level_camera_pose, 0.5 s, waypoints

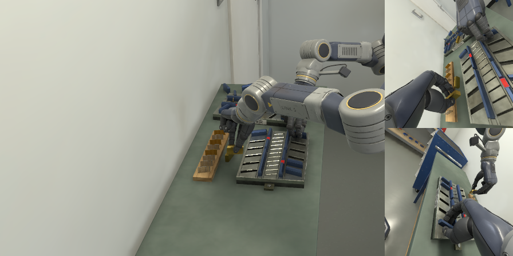R 248 722 1354, -5 100 -6, -57 -8 -81, 11, tips 15 34 123, 23 60 125, 6 61 125, -10 43 56, -22 42 51. L 61 678 1221, -28 96 5, 11 8 -99, 5, tips 15 -37 125, 24 -57 126, 6 -56 126, -10 -43 56, -22 -42 51. Base. Camera 759, -4 45 89, 100 8 0
R562680588495600494443492419011t500500500i500500500m500500500r500500500l500500500 L515670555472596505511508401005t500500500i500500500m500500500r500500500l500500500 B500500500

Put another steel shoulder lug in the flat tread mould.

R557671601491599494437489423019t500495501i500503500m500503500r500498506l501498505 L528674566468595506506509401000t500488496i498507498m499507497
